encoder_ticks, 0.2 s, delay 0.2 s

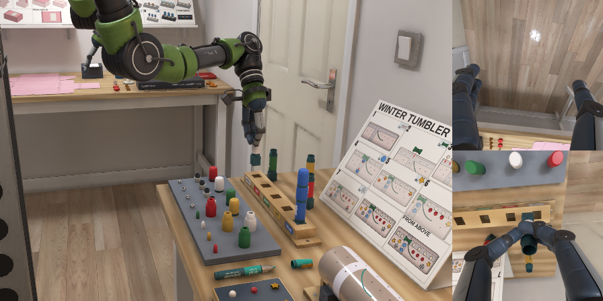R joints -24 15 79 -38 -108 -69, 525 -96 136, 5 1 -100, 6 100 1, 4, tips 0 -15 144, 12 -4 142, -12 17 146. L joints 65 31 64 -38 -110 -74, 253 741 198, 0 0 -100, -100 0 0, 126, tips 0 75 145, 12 -74 147, -12 -74 147. Torso joints 802. Base. Camera 22 -1178 519, 34 88 -33, 93 -36 2
1779,2213,2952,1621,823,1261,4,0,-15,144,12,-4,142,-12,17,146,2787,2405,2778,1612,795,1207,126,0,75,145,12,-74,147,-12,-74,147,802,0,0,2048

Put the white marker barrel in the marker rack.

1762,2260,2871,1633,845,1302,0,0,-5,140,12,-5,141,-12,-1,138,2787,2405,2778,1612,794,1207,126,0,75,145,12,-74,147,-12,-74,147,802,0,0,2048
